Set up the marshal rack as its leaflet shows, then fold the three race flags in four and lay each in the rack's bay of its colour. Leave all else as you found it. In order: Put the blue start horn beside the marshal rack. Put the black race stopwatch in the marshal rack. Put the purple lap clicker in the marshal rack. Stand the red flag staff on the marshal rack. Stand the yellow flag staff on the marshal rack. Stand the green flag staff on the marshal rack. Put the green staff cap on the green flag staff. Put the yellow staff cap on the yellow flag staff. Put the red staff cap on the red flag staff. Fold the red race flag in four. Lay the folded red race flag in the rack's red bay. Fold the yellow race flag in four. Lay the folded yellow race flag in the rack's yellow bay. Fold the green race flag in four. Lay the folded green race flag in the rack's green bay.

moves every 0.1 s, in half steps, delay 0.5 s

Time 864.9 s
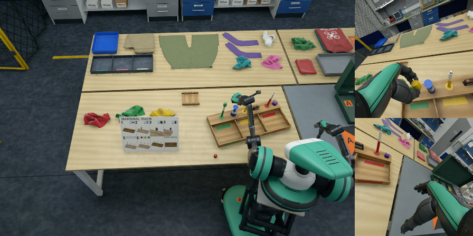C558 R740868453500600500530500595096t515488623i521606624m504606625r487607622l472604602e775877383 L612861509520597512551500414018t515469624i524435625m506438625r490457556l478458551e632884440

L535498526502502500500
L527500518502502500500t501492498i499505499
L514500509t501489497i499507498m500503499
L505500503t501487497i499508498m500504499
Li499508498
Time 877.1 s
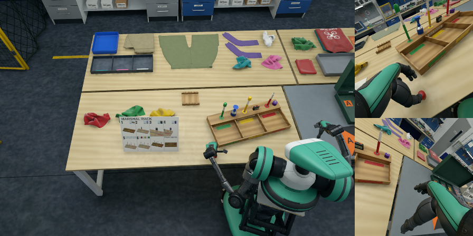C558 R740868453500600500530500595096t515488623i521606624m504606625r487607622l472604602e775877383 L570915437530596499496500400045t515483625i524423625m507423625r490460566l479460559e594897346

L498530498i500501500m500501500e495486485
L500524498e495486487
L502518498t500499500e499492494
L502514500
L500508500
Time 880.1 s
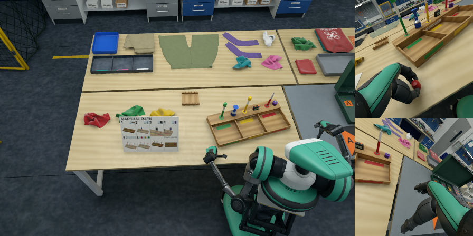C558 R740868453500600500530500595096t515488623i521606624m504606625r487607622l472604602e775877383 L570924433530596499496500400018t515468623i524435625m506437625r490459557l479460552e596892339

L551444567
L551446567t502486496i498509498
L548444568500500500500
L548446568
L550446569t501488497i499507498m500506498
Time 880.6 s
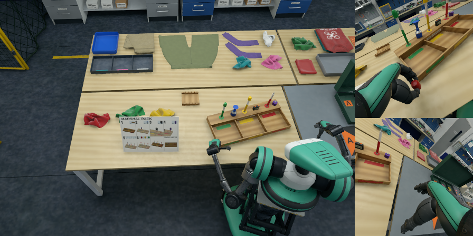C558 R740868452500600500530500595096t515488623i521606624m504606625r487607622l472604602e775877383 L576910442529596499496500400017t515468623i524435625m506437625r490457556l478458551e588893344

L558450562t501489497
L567456556502496500500t501490497m500505498
L575462550502494500500t501491497i499506498
L577464548500494500500t501492498m500504499
L575462550500494500500i499505499
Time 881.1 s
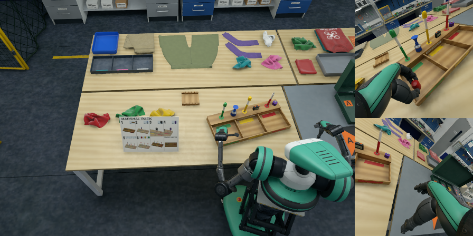C558 R740868452500600500530500595096t515488623i521606624m504606625r487607622l472604602e775877383 L589896459529596498496500400017t515468623i524435625m506437624r490457556l478458551e574893362

L575460552502494500500t501490498
L576460552502494500500
L578460552502494500500t501491497
L577462550500494500500t501494498m500503498e487426602
L570464546500494500500t501496499i499504499m500502499e496422591
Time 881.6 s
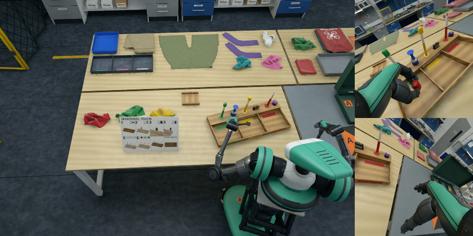C558 R740868452500600500530500595096t515488623i521606624m504606625r487607622l472604602e775877383 L607886473529596499500499400018t515469624i524435625m506437625r490457556l478458551e563889384

L562468543500494500500r500500501e507430579
L559468540502494498500t501493498e524458575
L561470540502494498500e550496577
L568470544500496498500t500492498i499505499m500503499r500499499
L575466548500496500500m500504499
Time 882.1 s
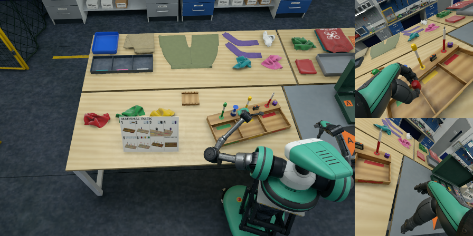C558 R740868453500600500530500595096t515488623i521606624m504606625r487607622l472604602e775877383 L626876486527596501505499400018t515469624i524435625m506437625r490457556l478458551e557873410

L577468550502496500500t500492498i499506498
L574468554504494501500
L571474557504494501500t501493499i499505499
L570484563505496503500
L571490567507498504500
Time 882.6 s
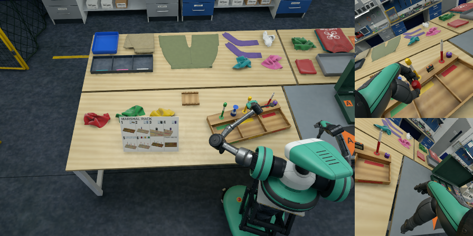C558 R740868453500600500530500595096t515488623i521606624m504606625r487607622l472604602e775877383 L641868497527596502510499401018t515469624i523435626m506437625r490457556l478458551e566865430

L570494571508498502500t500494498i500504499m501502499
L568496573508496502500t500496499i500503499m501501500r500501501l500500501
L565498574508496502500t500497499i500502499r500501502l500501502
L563498574510498502500t500498500r500501503l501501503
L561496573510498502500m500501500r500501503l501501503
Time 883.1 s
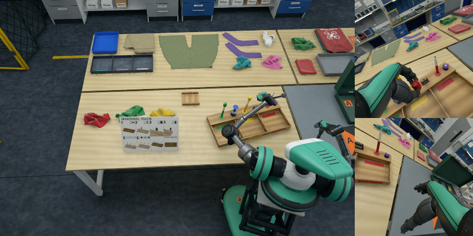C558 R740868452500600500530500595096t515488623i521606624m504606625r487607622l472604602e775877383 L660862512524597505515502401018t515469624i523435626m506438625r490457556l478459551e588864447

L555496566508498502500r500501503l501501503
L546496551506498501500t500498499i500501500r500501503
L529506533l500500502
L513518515504498499500t500499499m500500499r500500502
L503526505t501498499l500500501
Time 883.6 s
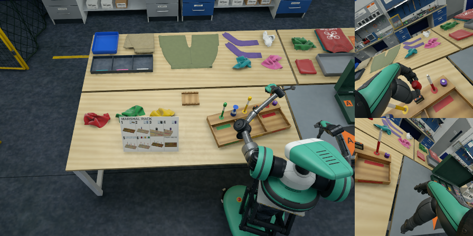C558 R740868453500600500530500595096t515488623i521606624m504606625r487607622l472604602e775877383 L677861530521597511516508402019t515470625i524435625m507437625r490458559l478460553e608858454

L498526500t501495499i499502499m500501499
L498518500t501491498i499503499m499503499r500500498l500500499
Lt501487497i499505499m499505499r500500497l500500498
Lt501487496i499507498m500506498
Lt501488497r500500497l501499498
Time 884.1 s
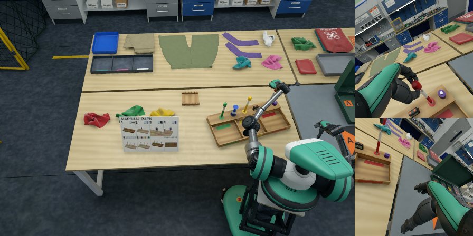C558 R740868453500600500530500595096t515488623i521606624m504606625r487607622l472604602e775877383 L685863540520597515518511402020t515471624i524435625m507437625r490459562l479460556e621853456

Lt501491498i499507498m500505498l501499498
Lt500492498i499505499m500504498r500499497l501499498
L502506502496500499500t500493498l500500498
L502512502494500499500t500494498i500504499m500503499l500499498
L502512502t500495499m500502499r500499499
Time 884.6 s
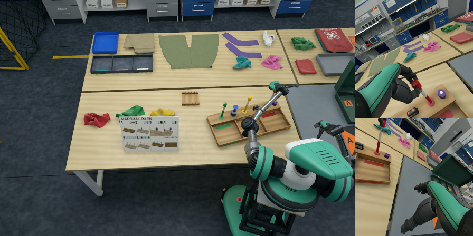C558 R740868453500600500530500595096t515488623i521606624m504606625r487607622l472604602e775877383 L685866540520597515518512402017t516468624i524435625m506437625r490459560l478460555e620855456

L500510502i500503499
L500508500l500500501
L500508500t501493498r500500501
L500506500t501494498
L498508500
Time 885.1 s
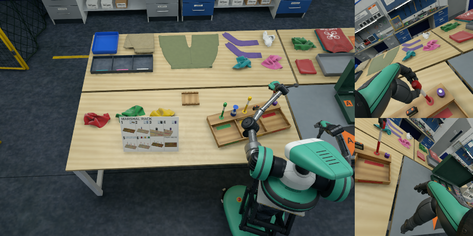C558 R740868453500600500530500595096t515488623i521606624m504606625r487607622l472604602e775877383 L685867540521597513518509402018t515469624i524435625m507438625r490458557l479459552e621855455

L498508500t501494498i499504499m500503499
L498512500t501491498i499505499m500504499
L500514500t501489497i498507498m499505498r499500499l500500499
L500516500t500488497m499506498
L500514500t500489497r500499498
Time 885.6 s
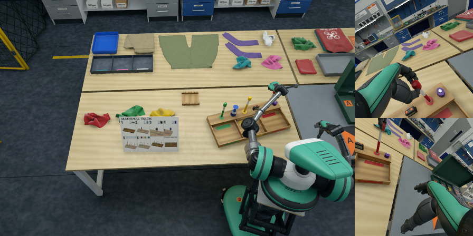C558 R740868453500600500530500595096t515488623i521606624m504606625r487607622l472604602e775877383 L685869540521597513518509402018t516469624i524435625m507437625r490458558l478458552e621856455

L500518500t500490497
L500510502m500504498
L500506500t501491498
L498506500t500492498i500506499
L500506500m501504499
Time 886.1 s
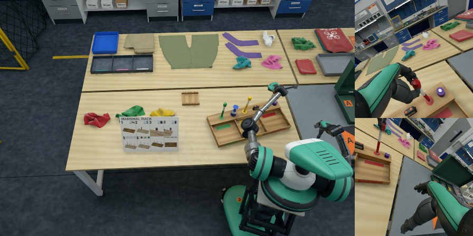C558 R740868452500600500530500595096t515488623i521606624m504606625r487607622l472604602e775877383 L685871540521597513518509402016t516468624i523435625m506438624r490458557l478458552e621857455

L500506500m501503499
Lt500493498i499505499
Lt500494499m500503499
Lt500495499i499504499m500502499
Lt500496499r500500501
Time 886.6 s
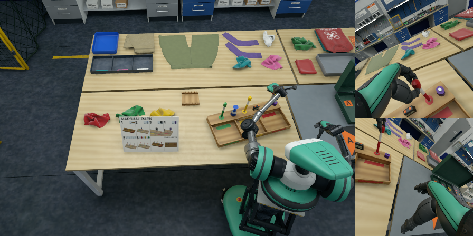C558 R740868452500600500530500595096t515488623i521606624m504606625r487607622l472604602e775877383 L685874540521597513518509402017t515468624i524435625m506438624r490457556l478458551e620859455

L500500500t500497499i499503499m500501499r500501501l501500501
L500498500r500501502l501501502
L502494500r500501502
L502492500t501494499i499504499m500502500
L500490500t501492498i499505499m499503499r499500499l500500499
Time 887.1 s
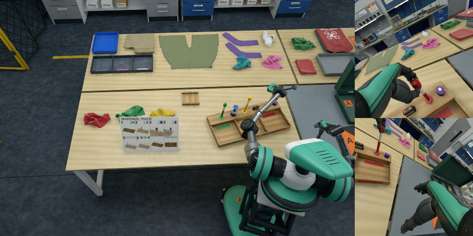C558 R740868452500600500530500595096t515488623i521606624m504606625r487607622l472604602e775877383 L685874540521597513518509402017t515468624i524435625m507438625r490457556l478458551e620859455

L498492500t501491498l500499499
L498494500t501492498r500499498
Lt500494499i500505499l500499499
Lt500495499m500502500
Li500504499
Lt501496499m501501500r500501501l501501501
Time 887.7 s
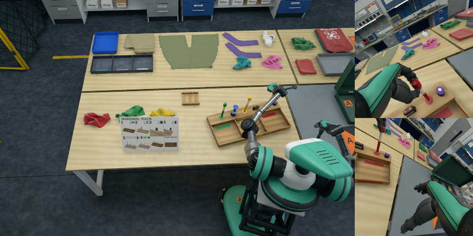C558 R740868453500600500530500595096t515488623i521606624m504606625r487607622l472604602e775877383 L685873540521597513518509402017t515469624i523435625m507438625r490458558l479459553e621858455

Lt501498499i499502499m501500499r500501502l501501502
L500502500t501499500r500501503l501501503
L500506500t500499500r500501504l500501503
L500510500t500496499
L500508498t500494499m500501500r500500501
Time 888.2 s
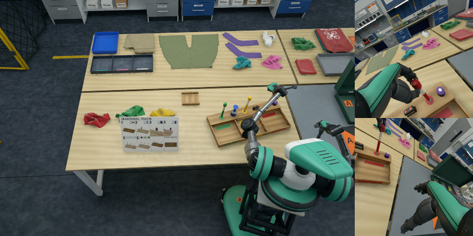C558 R740868453500600500530500595096t515488623i521606624m504606625r487607622l472604602e775877383 L685872541521597513518509402017t515469624i524435626m506438625r490457556l478458551e621858455

Lt500498500i500501500r500500499l500500499
L498502500t500501500i500499500m500499500r500500498
Lt500502500i500499500r500500498
L500502500t500503500i500498500m500497500
Lt500503500i500497500m500497500
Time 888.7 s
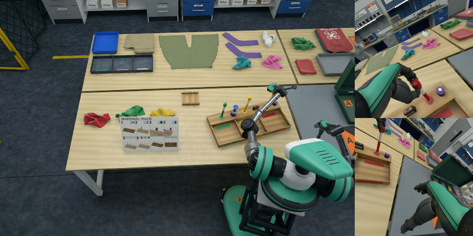C558 R740868453500600500530500595096t515488623i521606624m504606625r487607622l472604602e775877383 L685874541521597513518509402019t515470624i523435625m507438624r490459561l479460555e621858455

Lt500506500i500494500m500493500r500500501l501500501
Lt500509500i500492500m500490501r500501504l500500502
Li500494500r500501504l500500503
Lt500505500r500501504l500500503
hold
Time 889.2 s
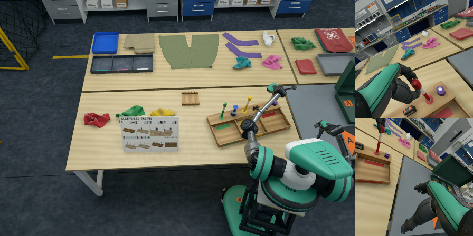C558 R740868453500600500530500595096t515488623i521606624m504606625r487607622l472604602e775877383 L685874541521597513518509402022t515471624i523433625m507437624r490459559l478460554e620859455

Lm499499500r500500503l500501503
L500496500
L500484500
L500470500
L500454500
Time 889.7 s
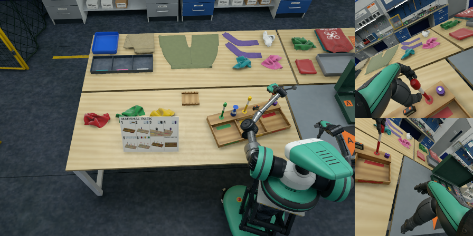C558 R740868453500600500530500595096t515488623i521606624m504606625r487607622l472604602e775877383 L685874540521597513518509402041t515481624i523425625m507426625r490460564l478460557e620859455

L500448502
L502448502
L502458500
L500474498
hold
hold
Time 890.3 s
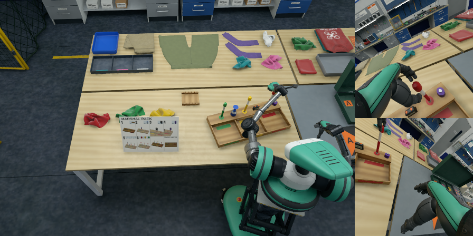C558 R740868453500600500530500595096t515488623i521606624m504606625r487607622l472604602e775877383 L685869541521597513518509402042t515482624i523425625m506425625r490460566l478461560e621856455

hold
L491500484499504504500t500501500i500499500m500499500
L483500467499508506500t500502500i500498500m500498500
L473504449497512505500e448524496
L465506435496516507500t500502500i500498500m500498500
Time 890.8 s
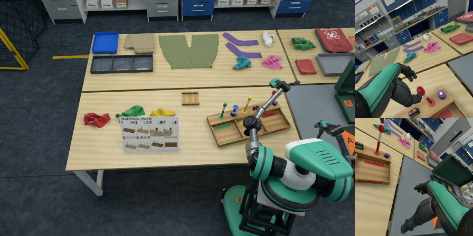C558 R740868453500600500530500595096t515488623i521606624m504606625r487607622l472604602e775877383 L685860541521597513518509402042t515482624i523425625m506425625r490460566l478461560e623852456

L460504423496518509500t500502500
L459502417496520509500t500502500i500498500m500498500
L460502415496522509500t500502500i500498500m500498500
L458502413493522511500t500502500i500498500m500498500
L458502413493522511500t500503500i500498500m500498500
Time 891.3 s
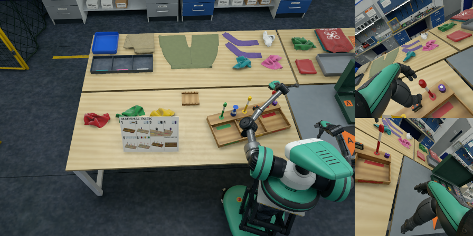C558 R740868453500600500530500595096t515488623i521606624m504606625r487607622l472604602e775877383 L681861533518598511512509401045t515483624i523423625m506423625r490460566l478461560e618855456

L456504414493522511500i500498500m500498500
L456506414495522511500t500503500i500497500m500497500e438506476
L457504417495520511500
L460504421494518509500t500502500i500498500m500498500
L465504429494518509500t501502500i500498500m500498500e449494478
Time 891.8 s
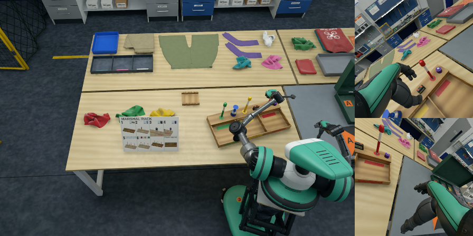C558 R740868453500600500530500595096t515488623i521606624m504606625r487607622l472604602e775877383 L671862512511599506494507400051t515486624i523420625m506420625r490460566l478461560e601862452

L472502441494516507500e455486482
L477500456497512505500e462480485
L487498475497506503500e477486491
hold
hold
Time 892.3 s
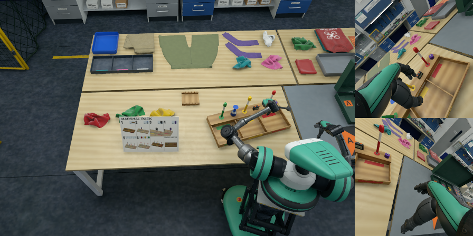C558 R740868452500600500530500595096t515488623i521606624m504606625r487607622l472604602e775877383 L660863491504600502477503403057t514489624i523417625m506417625r490460566l478461560e587864446

hold
hold
hold
B499502500
B498504500
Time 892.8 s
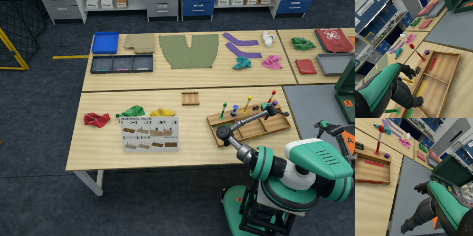C558 R740868452500600500530500595096t515488623i521606624m504606625r487607622l472604602e775877383 L656863484500600500470500405060t515490624i524416625m506416625r490460566l478461560e579861443

B497506500
B497507500
B496509500
B495511500
B494513500
B493515500
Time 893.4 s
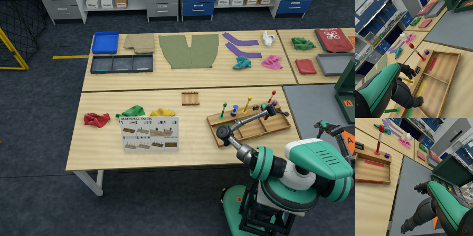C558 R739868452500600500530500595096t515488623i521606624m504606625r487607622l472604602e774877382 L655863484500600500470500405060t515490624i524416625m506416625r490460566l478461560e578861443

B492517500
B491519501
B490521501
B489523500
B488524500
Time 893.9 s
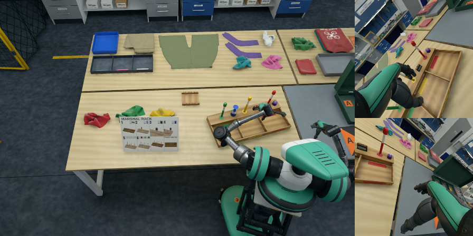C558 R734868452500600500530500595096t515488623i521606624m504606625r487607622l472604602e769877382 L650863483500600500470500405060t515490624i524416625m506416625r490460566l478461560e573861442

B488526500
B487528501
B486530500
B485531500
B485533500
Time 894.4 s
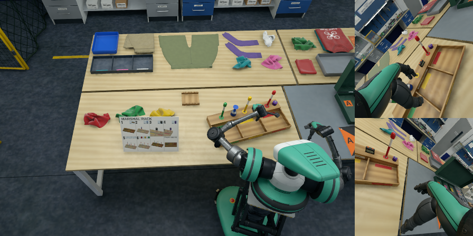C558 R723868450500600500530500595096t515488623i521606624m504606625r487607622l472604602e758877380 L639863481500600500470500405060t515490624i524416625m506416625r490460566l478461560e562861440

B484534501
B483536501
B482537500
B481539500
B481540501
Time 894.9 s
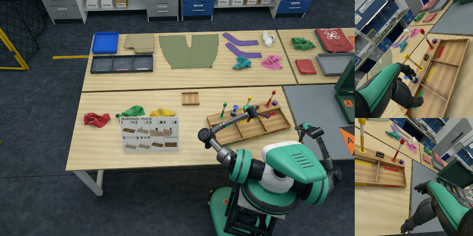C558 R707868448500600500530500595096t515488623i521606624m504606625r487607622l472604602e742877378 L623863479500600500470500405060t515490624i524416625m506416625r490460566l478461560e546861438

B480542501
B480543500
B479544500
B479545501
B478547501
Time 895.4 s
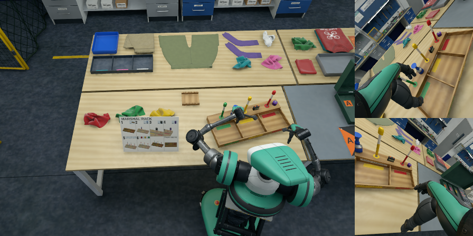C558 R687868446500600500530500595096t515488623i521606624m504606625r487607622l472604602e722877376 L603863476500600500470500405060t515490624i524416625m506416625r490460566l478461560e526861435

B477548500
B477549500
B476550501
B476551501
B475551501
